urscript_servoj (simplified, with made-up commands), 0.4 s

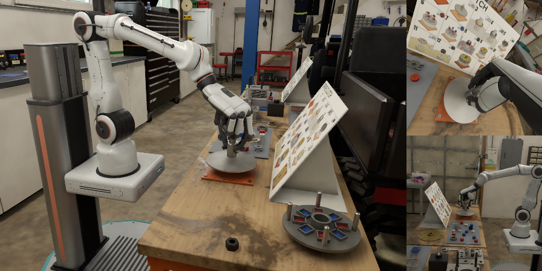R joints 14 -17 125 -13 41 -8, 523 -96 86, 1 -1 -100, 96 -27 1, 19, tips 21 43 176, 33 83 178, 9 85 178, -14 61 80, -31 59 72. Torso joints 317. Base. Camera 647 -954 419, -23 91 -33, 97 25 1
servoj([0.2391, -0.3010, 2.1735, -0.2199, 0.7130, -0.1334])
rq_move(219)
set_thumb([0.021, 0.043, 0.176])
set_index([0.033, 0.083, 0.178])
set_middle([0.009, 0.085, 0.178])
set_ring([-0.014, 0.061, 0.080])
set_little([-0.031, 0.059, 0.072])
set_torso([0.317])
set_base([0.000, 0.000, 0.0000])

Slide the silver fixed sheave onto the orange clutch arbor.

servoj([0.2402, -0.3002, 2.1730, -0.2188, 0.7147, -0.1361])
rq_move(203)
set_thumb([0.021, 0.038, 0.176])
set_index([0.034, 0.088, 0.178])
set_middle([0.009, 0.089, 0.178])
set_ring([-0.014, 0.062, 0.079])
set_little([-0.030, 0.059, 0.073])
set_base([0.000, 0.000, 0.0003])
